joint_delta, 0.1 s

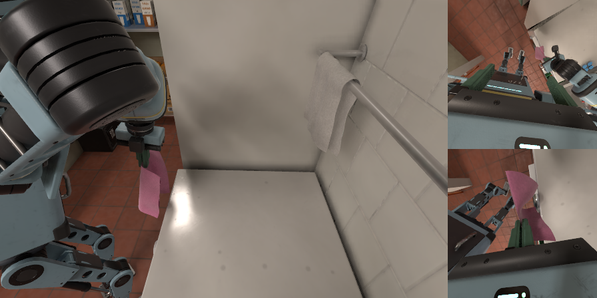R joints -18 133 32 140 119 -54 18, 280 -218 199, -12 13 -98, 69 -70 -18, 2. L joints 157 0 -86 65 -42 111 -103, 322 -46 561, 0 -1 -100, 1 -100 1, 110. Torso joints 482. Camera 141 -718 633, 51 57 -64, 74 -68 -1

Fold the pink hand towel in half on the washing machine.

R490517516499487503524498 L499501500501500500500500
